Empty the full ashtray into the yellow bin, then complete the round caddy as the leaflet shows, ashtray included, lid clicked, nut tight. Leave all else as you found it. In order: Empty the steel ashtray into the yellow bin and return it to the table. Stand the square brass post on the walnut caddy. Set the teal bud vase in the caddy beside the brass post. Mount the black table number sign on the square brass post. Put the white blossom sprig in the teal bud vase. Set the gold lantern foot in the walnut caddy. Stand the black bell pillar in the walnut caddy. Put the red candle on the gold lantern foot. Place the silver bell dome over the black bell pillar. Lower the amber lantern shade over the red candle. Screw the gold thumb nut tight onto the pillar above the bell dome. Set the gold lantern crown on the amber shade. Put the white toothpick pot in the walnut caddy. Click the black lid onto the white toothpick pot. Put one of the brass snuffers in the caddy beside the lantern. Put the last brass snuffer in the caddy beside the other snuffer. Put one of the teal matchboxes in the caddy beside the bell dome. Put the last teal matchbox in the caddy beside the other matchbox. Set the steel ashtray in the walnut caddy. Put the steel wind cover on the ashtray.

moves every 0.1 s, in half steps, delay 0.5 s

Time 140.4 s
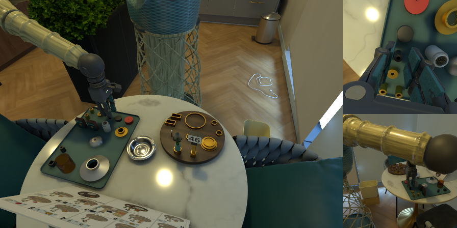C546 R423657410500600500473500404027e325554462

hold
R504500500
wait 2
R502498500
hold
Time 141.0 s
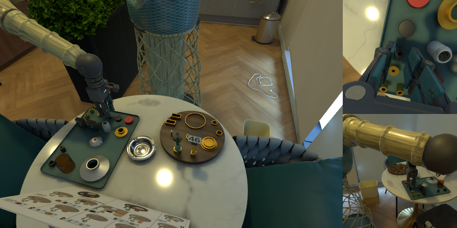C546 R423657410500600500473500404027e325554463

hold
R502514500
R502528502
R500532502
R500526502
R500514500
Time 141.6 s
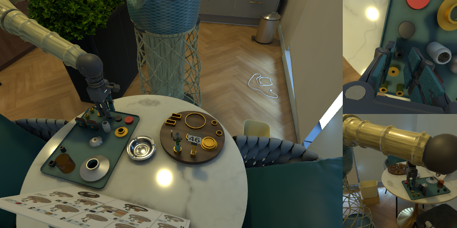C546 R423657410500600500473500404027e325554462

R502504500
hold
R502498502500500500481
hold
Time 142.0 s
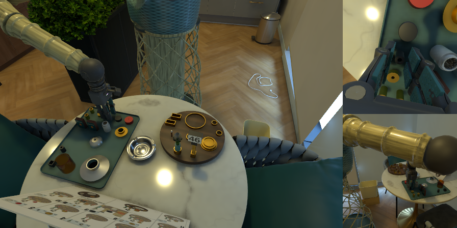C546 R423663410500600501473500404027e326555460

hold
hold
hold
R500498500500500500495
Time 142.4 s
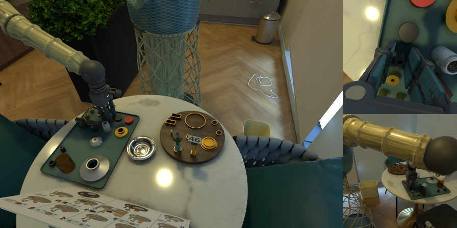C546 R423664410500600500473500404025e326555460

R500496500
R502486500
R504470498
R513450495
R523436490e505496494
